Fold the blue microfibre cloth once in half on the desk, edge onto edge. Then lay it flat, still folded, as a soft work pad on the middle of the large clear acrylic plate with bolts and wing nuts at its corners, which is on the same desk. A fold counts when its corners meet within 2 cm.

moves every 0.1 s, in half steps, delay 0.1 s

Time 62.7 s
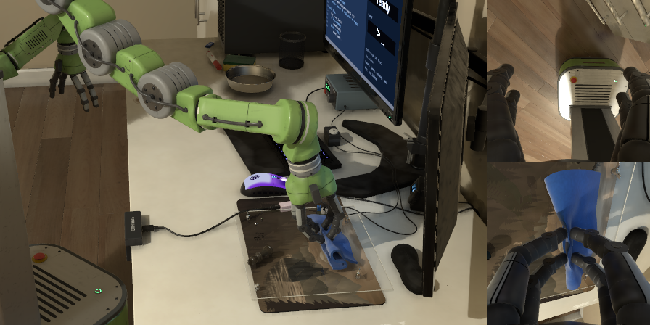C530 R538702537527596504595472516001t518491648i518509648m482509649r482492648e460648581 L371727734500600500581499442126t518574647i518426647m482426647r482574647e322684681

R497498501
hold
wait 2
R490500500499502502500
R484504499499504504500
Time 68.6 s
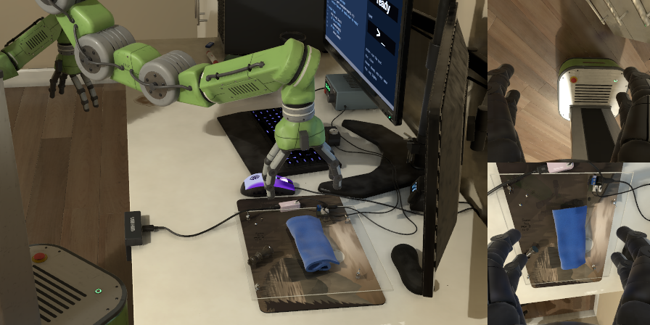C530 R529683547511599501599489513108t518438647i518562647m482562647r482438647e461644586 L371727734500600499581499442126t518574647i518426647m482426647r482574647e322684681

R499516463499500497500t500506500i500488500m500488500r500511500
R498518460501500496500t500505500i500487500m500488500r500512500
R500518457t500506500i500487500m500487500r500512500
R499520456t500507500i500487500m500488500r500512500
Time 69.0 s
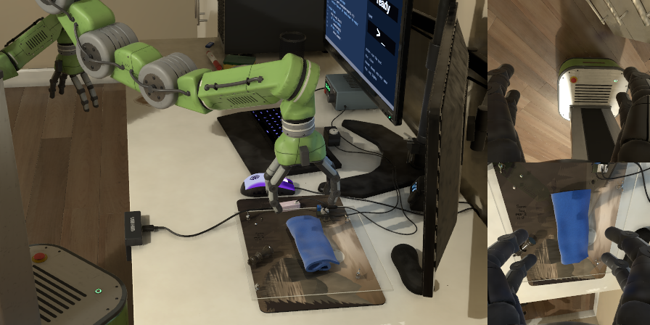C530 R529687539512599501598488513086t518445647i518548646m482548646r482451647e461643581 L371727734500600499581499442126t518574647i518426647m482426647r482574647e322684681

R499522458499500497500t500508500i500488500m500488500r500512500
R496524459t500508500i500488500m500488500r500512500
R499524463499500494500t500509500i500488500m500488500r500512500
R498524467t500509500i500488500m500488500r500512500
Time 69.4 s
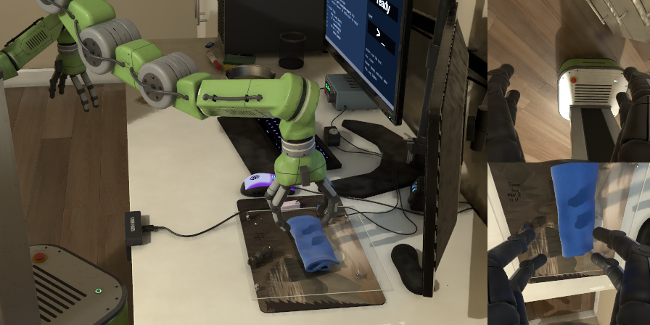C530 R529692530514599501598486513061t518456647i518533646m482534646r482466647e461640577 L371727734500600499581499442126t518574647i518426647m482426647r482574647e322684681

R497526469t500510500i500489500m500489500r500512500
R498526474t500512500i500495500m500495500r500505500
R501526481t500512500i500496500m500496500r500505500
R502526487t500512500
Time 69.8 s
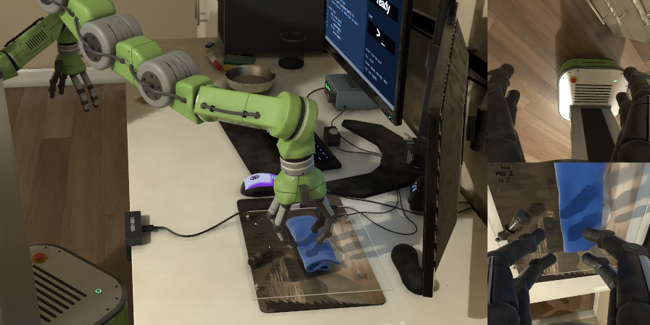C530 R529698525515599501598485513038t518470647i518524646m482525646r482475647e462638574 L371727734500600499581499442126t518574647i518426647m482426647r482574647e322684681

R500524490t500504499i500491498m500490498r500510498
R499514494t500501500i500499500m500499500r500501500
Rt500503499i500497499m500497499r500504499
Rt500511497i500489496m500490496r500511496
